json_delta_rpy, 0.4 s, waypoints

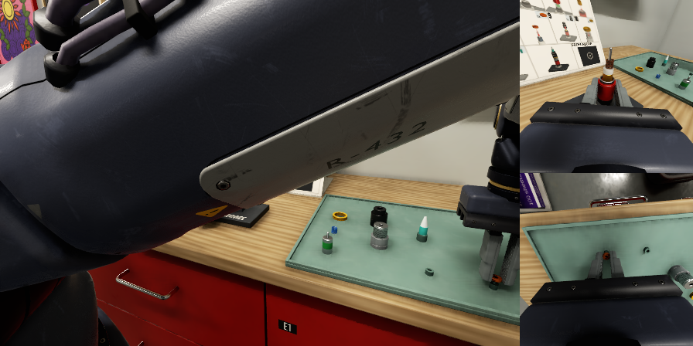R 445 -577 35, 0 0 -100, 0 100 0, 13. L 542 -99 61, 73 -68 -9, -68 -73 0, 29. Base. Camera 16 -403 288, 87 40 -29, 41 -91 -3

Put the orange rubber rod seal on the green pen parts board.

{"right": {"position": {"x": 0.4, "y": -0.8, "z": -2.3}, "grip": 0.10}, "left": {"position": {"x": 0.1, "y": -0.4, "z": -0.1}, "rotation": {"roll": -0.1, "pitch": 0.0, "yaw": 0.0}, "grip": 0.00}, "base": {"forward": 0.0, "left": 0.2, "turn_left": 0.0}}
